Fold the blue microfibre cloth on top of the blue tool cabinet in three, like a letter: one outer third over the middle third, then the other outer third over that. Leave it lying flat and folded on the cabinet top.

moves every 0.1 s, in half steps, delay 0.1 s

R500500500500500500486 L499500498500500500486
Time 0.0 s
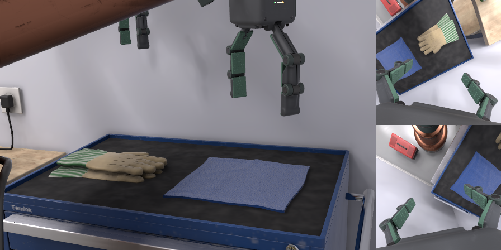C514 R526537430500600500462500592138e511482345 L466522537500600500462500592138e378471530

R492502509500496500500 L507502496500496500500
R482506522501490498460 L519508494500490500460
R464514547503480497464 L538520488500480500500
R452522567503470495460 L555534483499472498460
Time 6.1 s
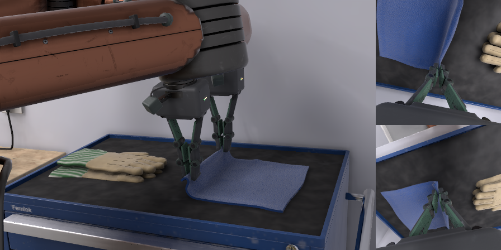C514 R497578477506599512409500540006e502505383 L517578520501600499408501540005e429490519

R548496479 L548496479
R544510480 L544510480502500499500
R536518482 L538518482e537514470
R529526485 L527526487e530514476
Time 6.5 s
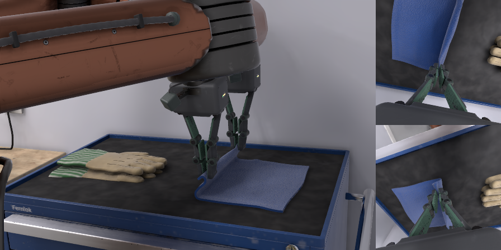C514 R505577474506599513409500540006e504504379 L525577516499600499409500541005e438493513

R520528490 L520528492
R511528495 L511528495
R503526497 L503524497
L500514500
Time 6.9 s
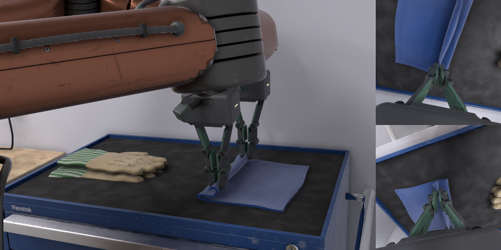C514 R510582471506599512409500541006e505507377 L530582514500600500409500541005e442496510

L500506500
hold
hold
R500500500
R502500499
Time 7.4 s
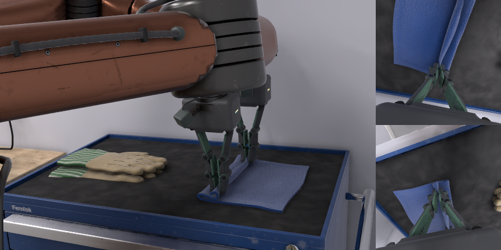C514 R510584471506599512409500541006e505508377 L530584514500600500409500541005e443497509

R509500495 L503498497
R516500491500500500512 L507498496500500500513
R516500491
hold
hold
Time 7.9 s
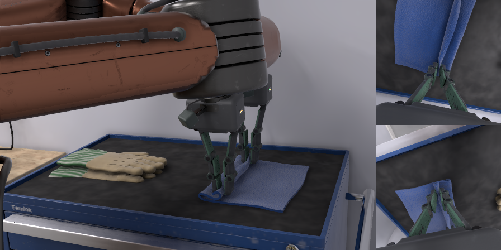C514 R512584470506599512409500540015e506509376 L531584514500600500409500541013e444497509

R498498501500500500515 L499500498500500500515
R503496497 L503498497
R509494495500500500527 L509496495500500500527
R515488493 L513488494
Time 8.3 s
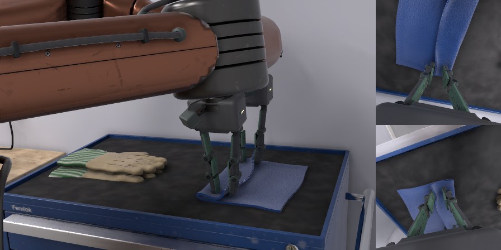C514 R512584470506599512409500540029e506509376 L531584513500600500409500541029e444497508

R517482493 L516482491
R518470490 L518470490
R522464489502502499500 L522464489
R536468481506508498497 L538466482509508495500
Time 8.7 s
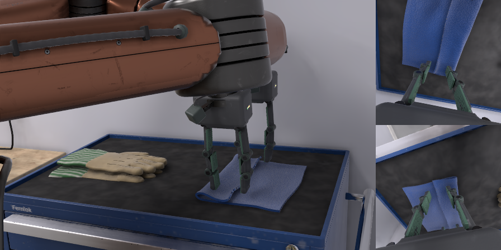C514 R515581469506599512409500541048e506507374 L534582512500600500409500541048e446497506

R550478472510516497495 L557478474518516490495
R565486461511524496500 L574486467525524486500
R573488459513526496500 L581486465529526485493e542496445
R571488459513526496500 L578486468529526485500e537494445
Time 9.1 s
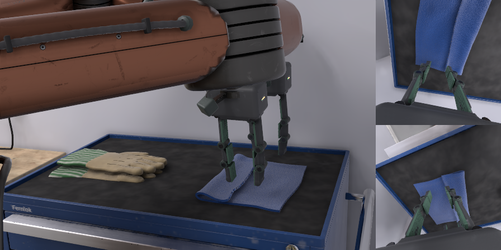C514 R524577465508598517412499548043e509505367 L543577508505600508412500548048e451496500

R564490464513524496496e518494449 L572488469527524485500
R549492470510518497500 L556490477520518490500
R536492481506512498500 L540492481514514491495
R516496491504506499500 L520496490
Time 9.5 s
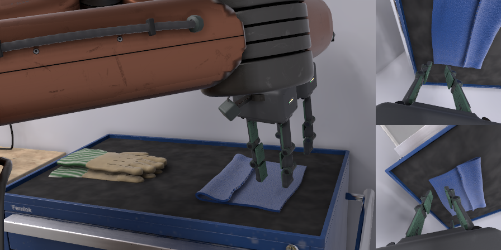C514 R536575458514596523421497561039e513504357 L556575503515596523421498561041e458496489

hold
hold
hold
hold
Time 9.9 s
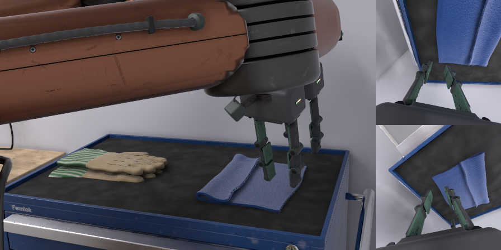C514 R538574457515596524422496563039e513504356 L559574501517595525423497563040e458496488

R494524502500504500500 L495522506500502500500
R487546506500506500500 L492546509500504500500
R487560506 L492560509500504500500
R494550506 L497552503
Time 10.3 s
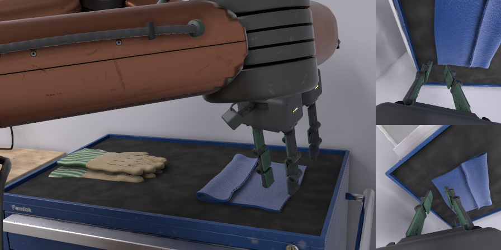C514 R537579457515596524424496565039e513506356 L558579502518595525423497564040e458498489

R498538501 L499538498
R499526498 L499528496
R499518498 L500518500
R498514501500500500491 L498514501500500500491
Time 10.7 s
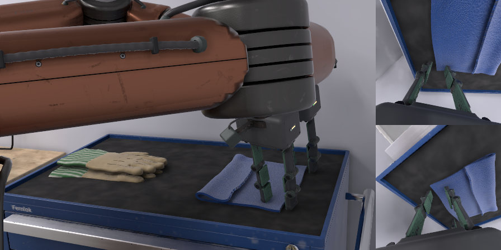C514 R536586458515596524424496565039e513509357 L558586502518595525424497565040e458502490

R497514503 L494516502
R494514506498500501483 L492516500500500500484
R490514507 L488516502
R492512507498500501490 L487514500498500501490
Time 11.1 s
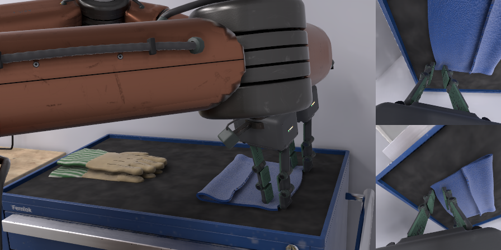C514 R535586459515596524424496565022e513510358 L557586503518595526424497565023e458502490

R490512507498500501490 L484514501496500501490
R488512508498500501491 L483514499496500501490
R490510507498500499494 L485512500498500501494
R491510505498500499495 L489510499
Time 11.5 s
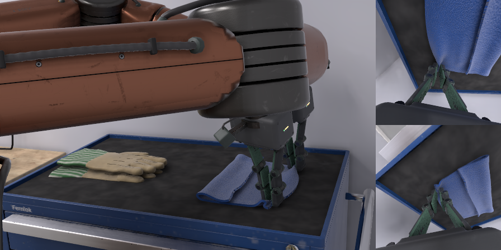C514 R534586460515596524424496565008e512510359 L554586503519595526424498565006e456500494

hold
R498508501 L496508501
R500506500
R500504500 L496504501498500501500
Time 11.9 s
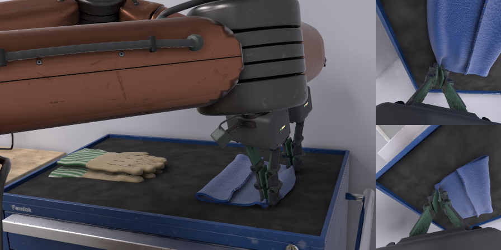C514 R533586461516596523424497565005e512510360 L554586503519595526424497565005e455500494

R496492501496500499500 L496494501496500499500
R494480502493500498500 L493480504494500500500
R487464506493500498500e495484510 L487464506494500500500e484472515
R483456507494500500500e493472517 L482454510496500501500e482466516
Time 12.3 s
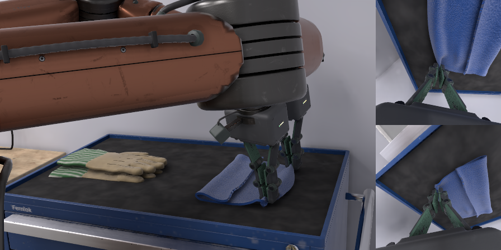C514 R532584461516596521424499565005e512508361 L553585504519596523424499565005e454499496

R485466505 L485466505496500501500e489476512
hold
R498498501 L498498501
hold
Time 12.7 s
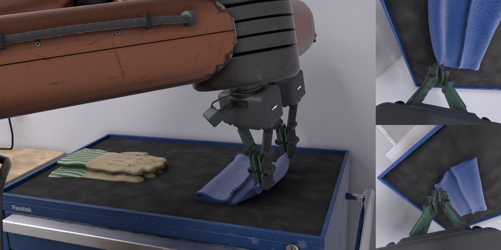C514 R530579462516597519424500565005e511504363 L551579505518596521424500565005e452495498

hold
hold
hold
hold
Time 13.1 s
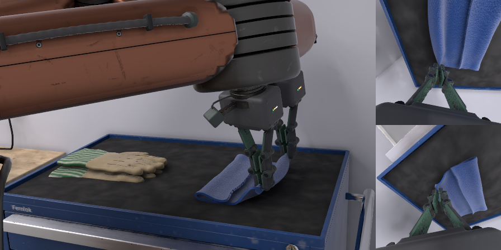C514 R530579462516597519424500565005e511504363 L551579505518596521424500565005e452495498

L500498500
R498498501
hold
hold
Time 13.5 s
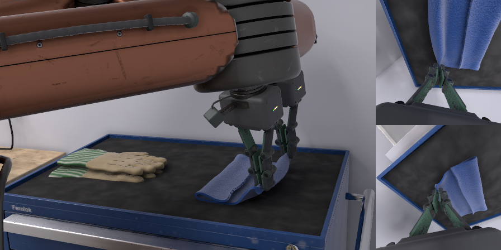C514 R530579462516597519424500565005e511504364 L551579505518596521424500565005e452495498

hold
hold
R487486504498500501500 L487486504
R474474510497500503500 L473474513499500502500
R456466520495500504500 L455466522495500504500
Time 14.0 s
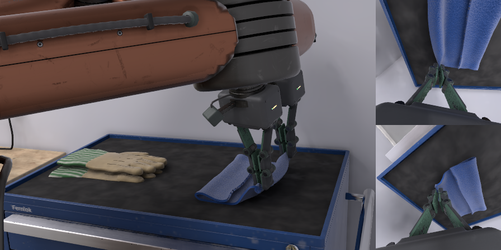C514 R529578462516597519424500565005e511504364 L550578505518596521424500565005e451494499

R447470525495500504490 L444470528493500504500
R442482528495500504500 L440482529494500506500
R444492528495500504500 L442492528495500506500
R449508524494500506500 L445508525495500506500e461488535
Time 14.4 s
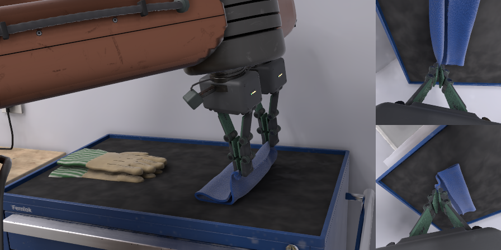C514 R520573467513598516424500565004e508501369 L540573510515597518424500565005e444489506

R454520520 L453520523495500504500e466496531
R464532518495500506500 L464530518493500504500e477504522
R474536512497500503500 L475536514495500506500
R487534504497500503500 L485534507495500506500
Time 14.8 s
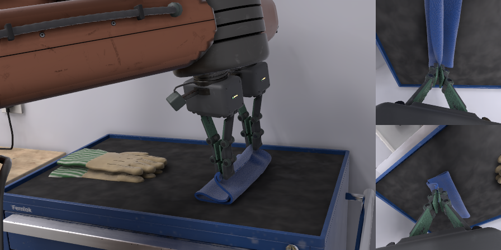C514 R512577471510599512424500565004e506502375 L532577514513598515424501565005e437488512

R494528502 L492530502
R498518499498500501500 L498516499
hold
L500500500
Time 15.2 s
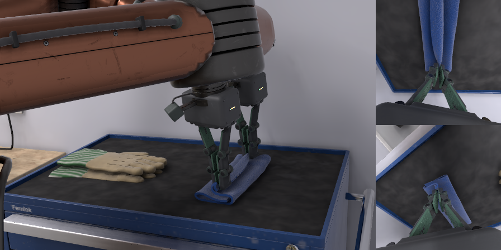C514 R511582471509599511424500565004e505506378 L531582515511599513424500565005e437491513

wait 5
L499500498
hold
hold
R499500498500500500514 L500500500500500500513
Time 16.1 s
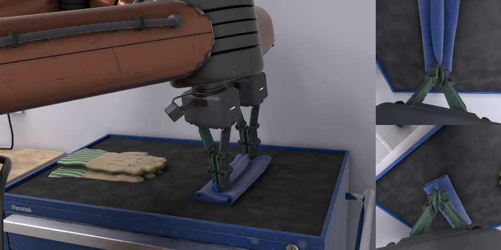C514 R511582471509599511424500565004e505506378 L531582515511598513424500565005e438491513

hold
hold
hold
hold
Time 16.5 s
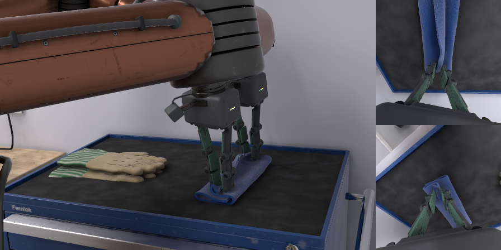C514 R511582471509599511424500565018e505506378 L531582515511599513424500565018e438491513

hold
R496498501500500500515 L498498501500500500515
R492496500 L493496504
R486492502500500500530 L490492507500500500530
R482486501 L486486510
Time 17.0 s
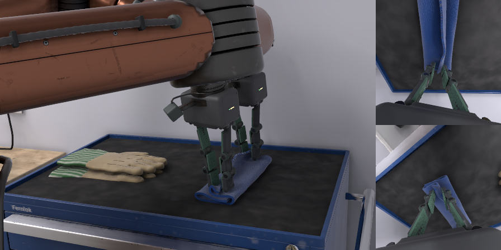C514 R510582471509599511424500565026e504506378 L530582515511599513424500565025e437491513

R480476504 L485476511
R481464506 L483464512
R477450499500500500526 L476448503500500500528
R467434487 L467434489
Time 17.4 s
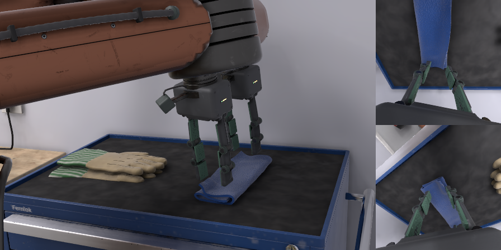C514 R507577472509599511424500565049e504503378 L528577517511598513424500565049e434489515

R458420473500500500540 L459420475500500500540e457444511
R454412466500500500540 L453410464500500500540
R453410464501500502540 L451410465500500500540
R454414466499500502540 L454414466501500502540
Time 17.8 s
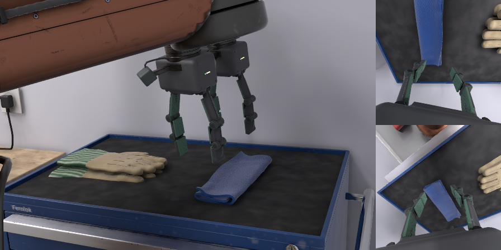C514 R500563468510599511424500565081e505495375 L520563513512598513424500565081e427480518

R462428472498500501540 L462428472499500502540
R471446480498500501540 L472444477499500502540
R483466486498500501535 L481466487499500502535
hold
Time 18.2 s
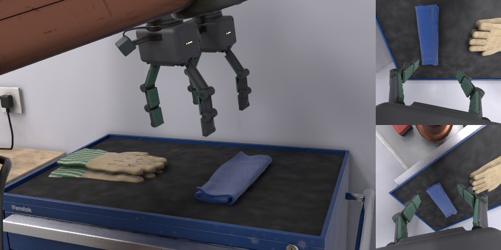C514 R493551463510599511424500565117e505487371 L514550508512598513424500565117e420473519

hold
L500500500500500500500
hold
hold
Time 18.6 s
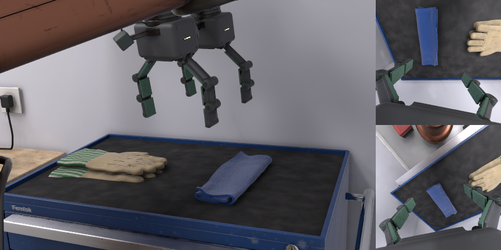C514 R493549463509599510424500565138e505486371 L513549508511599513424500565138e419472519

hold
hold
hold
hold
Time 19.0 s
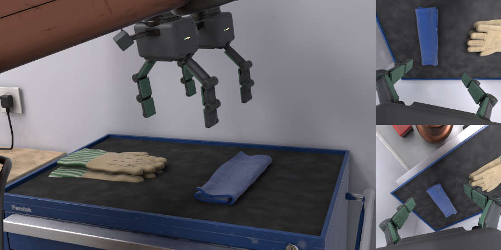C514 R493550463509599510424500565138e505486371 L513549508511598513424500565138e419472519

hold
hold
hold
hold
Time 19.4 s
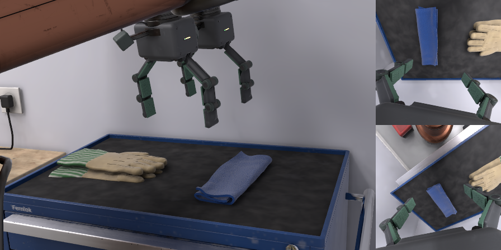C514 R493550463509599510424500565138e505486371 L513549508511598513424500565138e419472519

done
